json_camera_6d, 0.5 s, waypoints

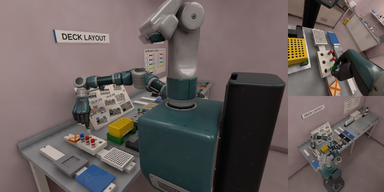R -292 148 772, 3 95 30, 20 29 -94, 4, tips 15 33 124, 16 60 125, 7 44 69, -10 40 62, -21 40 55. Base. Camera 489, -4 -95 -30
{"arm": {"position": [-0.292, 0.148, 0.772], "rotation": [0.980, -0.092, 0.179, 0.198, 0.291, -0.936], "gripper": 0.004, "thumb": [0.015, 0.033, 0.124], "index": [0.016, 0.060, 0.125], "middle": [0.007, 0.044, 0.069], "ring": [-0.010, 0.040, 0.062], "little": [-0.021, 0.040, 0.055]}, "base": [0.000, 0.000, 0.000]}

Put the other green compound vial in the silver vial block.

{"arm": {"position": [-0.292, 0.141, 0.770], "rotation": [0.979, -0.093, 0.179, 0.199, 0.290, -0.936], "gripper": 0.000, "thumb": [0.016, 0.039, 0.122], "index": [0.017, 0.054, 0.123], "middle": [0.007, 0.045, 0.064], "ring": [-0.010, 0.041, 0.058], "little": [-0.021, 0.040, 0.053]}, "base": [0.000, 0.000, 0.000]}
